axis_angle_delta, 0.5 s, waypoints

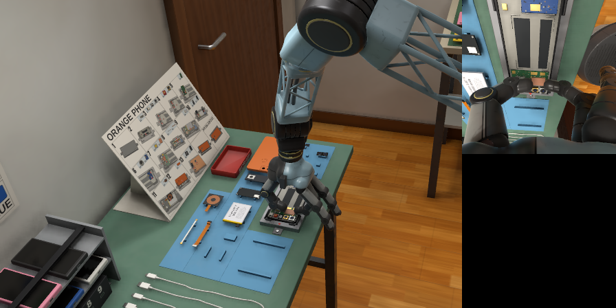R 670 -162 25, 3 7 -100, -100 4 -3, 18, tips 0 -23 158, 30 116 164, 0 19 160, -30 115 164. Camera 310 882 1034, 36 -73 -59, -93 -36 -12

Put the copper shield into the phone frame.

position: 0.0 0.0 0.0; gripper: 2.3; thumb: 0.0 -0.2 0.0; index: 0.0 0.4 -0.3; middle: 0.0 0.3 0.0; ring: 0.0 0.4 -0.3
